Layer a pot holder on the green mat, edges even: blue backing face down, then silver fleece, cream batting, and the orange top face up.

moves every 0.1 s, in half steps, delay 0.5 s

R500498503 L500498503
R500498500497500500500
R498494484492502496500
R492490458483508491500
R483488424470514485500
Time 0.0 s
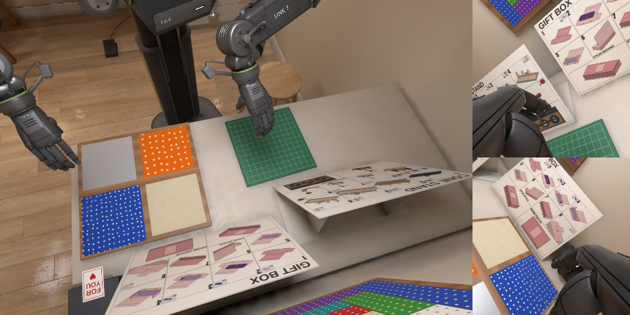C566 R409636314500600500558500419081t513490603i518589604m503589605r489590602l476588586e376541382 L518636337500600500442500581081t513510603i518411604m503410605r489410602l476412586e556584413

R471488393461524483500
R456494368453532483500e408610468
R446508356455542485500e405640458
R445532357464548487500e412668445
R458560367481550492500e434686430
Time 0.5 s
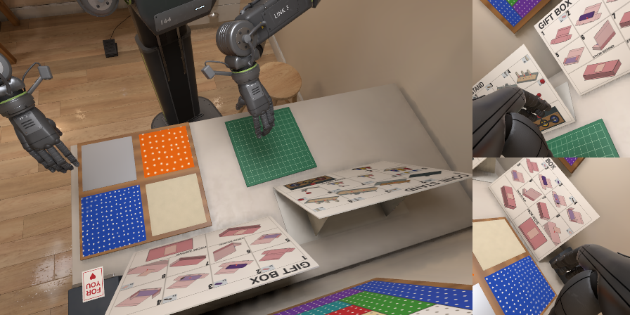C566 R409635312502600497558496418081t513490603i518589604m503589605r489590602l476588586e374542382 L518635337500600500442500581081t513510603i518411604m503410605r489410602l476412586e556584412

R484588384499546498500e464694416
R523608407518536503500e495692407 L502500503
R563616434533522507500
R597608458542506508500
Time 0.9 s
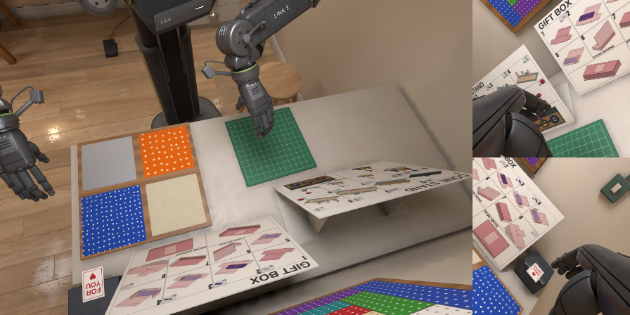C566 R403634292509596474544473414081t513490603i518589604m503590605r489590602l476588586e362556378 L517635337500600500442500581081t513510603i518411604m503410605r489410602l476412586e556584412

R617590480543492506500e567624408
R621570498541484506500
R609546508534482504500e565564438
R580526510524484504500
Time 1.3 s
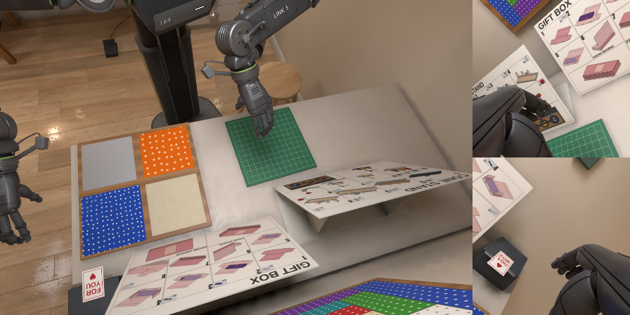C566 R398645272505594467520467408081t513490603i518589604m503590605r490590602l476588586e354584367 L517635337500600500442500581081t513510603i518411604m503410605r489410602l476412586e556584413

R547510508
hold
hold
hold
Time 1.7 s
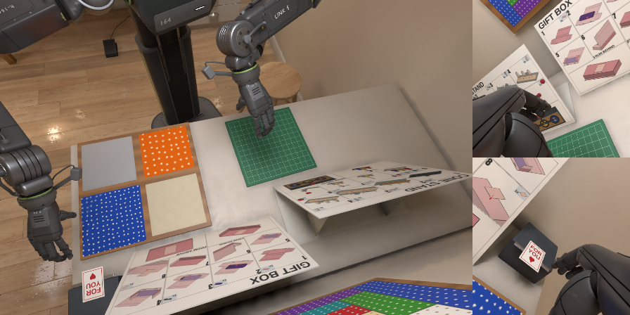C566 R413661266501599489521489403081t513490603i518589604m503590605r489590602l476588586e362605353 L518635337500600500442500581081t513510603i518411604m503410605r489410602l476412586e556584413

hold
hold
hold
R502496506
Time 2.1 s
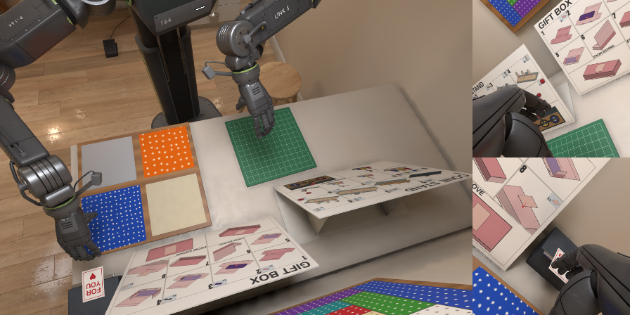C566 R423665268500600500527500404081t513490603i518589604m503590605r489590602l476588586e368610347 L518636337500600500442500581081t513510603i518411604m503410605r489410602l476412586e556584413

hold
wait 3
R500502503t500504501i500496501m500496500r500496500l500497502 L514500514500506500500e512488516
R501506504t500510501i500490501m500490500r500490500l500493504 L530504528500514500500e525476534
R501512504t500511501i500488501m500488500r500488500l500491504 L547506542500520500500e536462555
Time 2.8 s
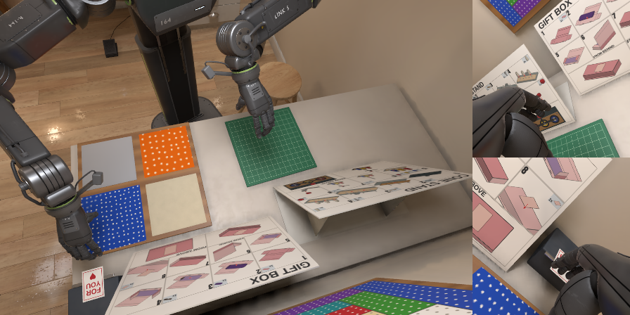C566 R424665268500600500527500404081t513490603i518589604m503590605r489590602l476588586e368610347 L518636337500600500442500581081t513510603i518411604m503410605r489410602l476412586e556584413

R501516504t500513500i500488500m500488500r500488500l501490504 L557508552500526500500e545468569
R501520504t500511500i500489500m500488500r500488500l501491503 L565508558500528500500
R500524503t500511500i500489500m500488500r500488500l500491501 L571510561500532500500
R500526503t500506500i500498500m500498500r500494500 L578512566500534500500
R500528503t501522497i500490499m500495499r500496500l500495500 L583512569500536500500
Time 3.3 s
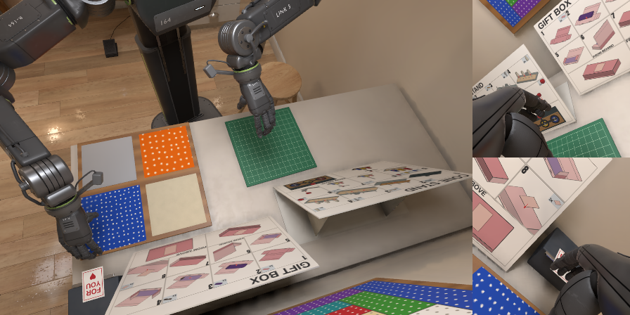C566 R424665268500600500527500404078t513494604i518584605m503585605r490585602l476585588e368610347 L519636338500600500444500583081t513510603i518411604m503410605r489410602l476412586e557583415

R500528503t500503500i500497500m500497500r500498500 L590512574500538500500
R500528503t501511498i500491499m500494499l500498500 L594510576501540502500
R500530503t499493501i500502500m500499500 L596512579501542502500
R501530504 L597514583500542500500
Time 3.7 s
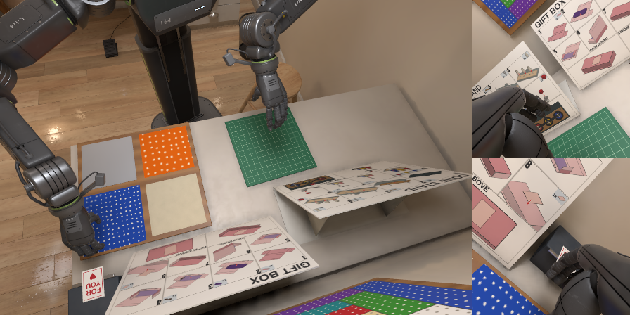C566 R424668268500600500527500404048t513509605i518569606m503569605r490569602l477572592e368611347 L528637346500600500456501590081t513510603i518411604m503410605r489410602l476412586e566579426

R500532503 L597516583500542500500
R501530502 L596516582500542500500
R500530500 L595514578500544500500e506528597
R501528502 L594512576500542500500
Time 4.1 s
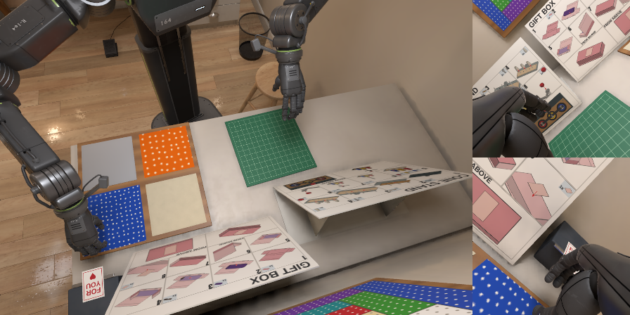C566 R424673268500600500527500404031t513520604i518562605m503565605r490565602l477567592e369613347 L542639357500600499476501597081t513510603i518411604m503410605r489410602l476412586e575584445

R500528503 L591512576500542500500
R500526503 L588514575500540500500
R500524503 L586512572499540498500
R501522502 L581510569499538498500
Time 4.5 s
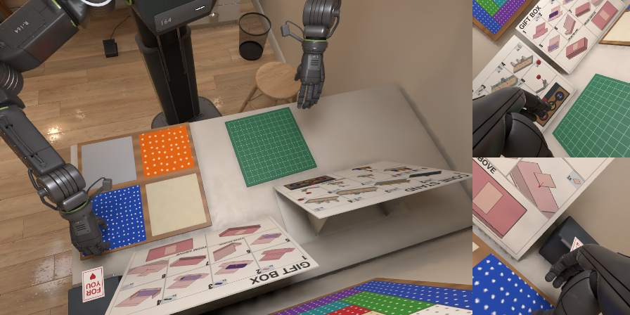C566 R424678268500600500527500404037t512515605i518564605m503565605r490565602l477567592e370614346 L557642369500600500498500600081t513510603i518411604m503410605r489410602l476412586e580590464

R500520503 L574508564500534500500
R498518501 L567506559500532500500
L560504552500528500500
L552506546502524499500
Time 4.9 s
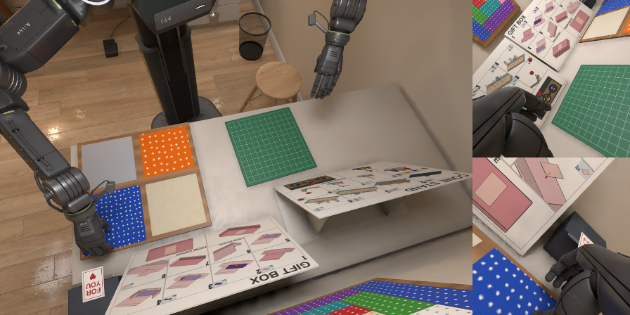C566 R424683268500600500527500404038t512515605i518564605m503565605r490565602l477567592e371615346 L572644381499600500521500598081t513510603i518411604m503410605r489410602l476412586e579594477

L535504531
L519502518502508499500
hold
hold
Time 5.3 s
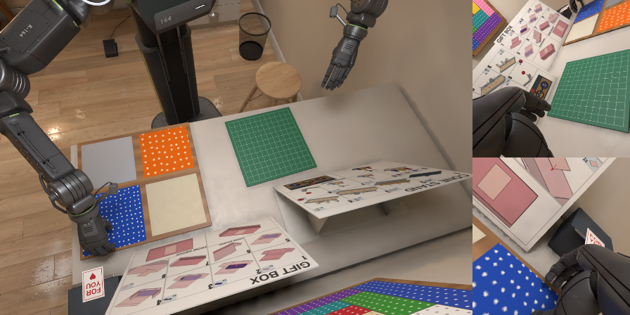C566 R424686268500600500527500404038t512515605i518564605m503565605r490565602l477567592e372617346 L584645391499600499539501592081t513510603i518411604m503410605r489410602l476412586e579597484

hold
hold
hold
hold
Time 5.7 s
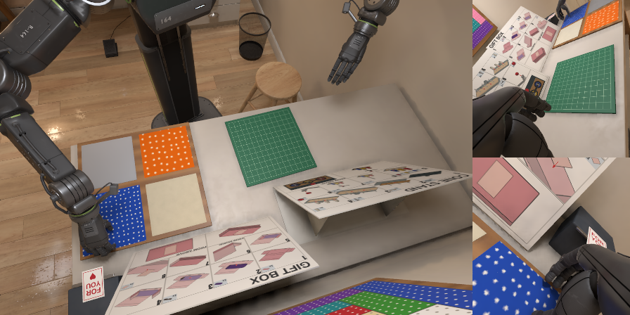C566 R424687268500600500527500404038t512515605i518564605m503565605r490565602l477567592e372617345 L591646397499600500548500588081t513510603i518411604m503410605r489410602l476412586e578598485

L498498504
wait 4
R500502503
R500504503
R500508503
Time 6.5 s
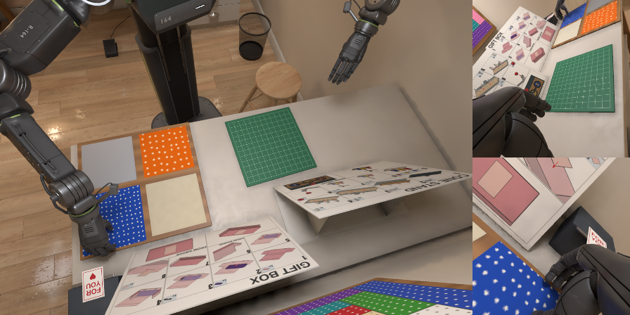C566 R424687268500600500527500404038t512515605i518564605m503565605r490565602l477567592e372617345 L591646397500600500549500587081t513510603i518411604m503410605r489410602l476412586e578598485

R500508503
R500510503
R500510503
R498510504
R497510502
hold
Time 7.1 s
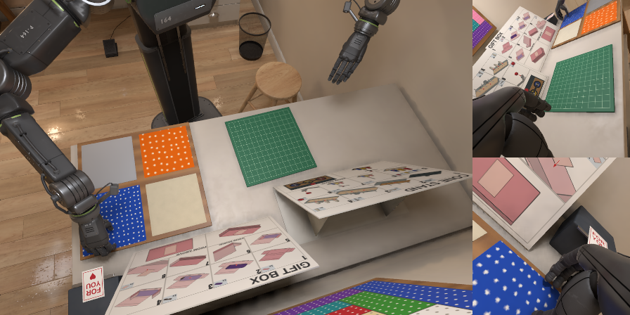C566 R424688268500600500527500404038t512515605i518564605m503565605r490565602l477567592e372618345 L591646397500600500549500587081t513510603i518411604m503410605r489410602l476412586e578598485

hold
Rt500499500
hold
hold
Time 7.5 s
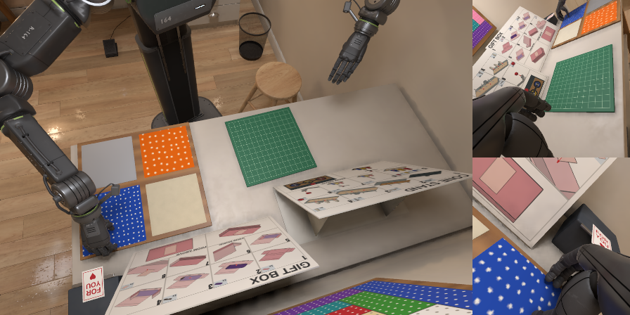C566 R424690268500600500527500404038t512515605i518564605m503565605r490565602l477567592e373618345 L591646397500600500549500587081t513510603i518411604m503410605r489410602l476412586e578598485

R498504501499500498500
hold
hold
hold
Rt500502500i500498500m500498500r500497500l500497500
